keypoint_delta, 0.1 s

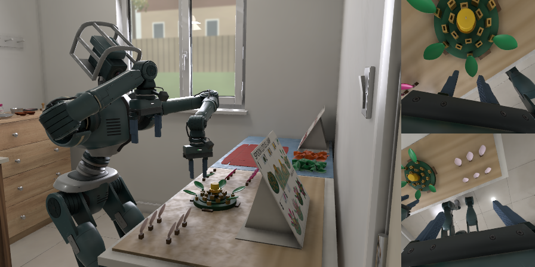R -174 201 1111, 0 100 0, -48 0 -88, 110. L -11 405 1360, 2 100 -5, -94 0 -34, 43. Base. Camera 496, 0 17 99, 100 0 0

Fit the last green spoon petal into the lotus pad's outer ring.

R500500500 L512500531491500527498500472 B500500500
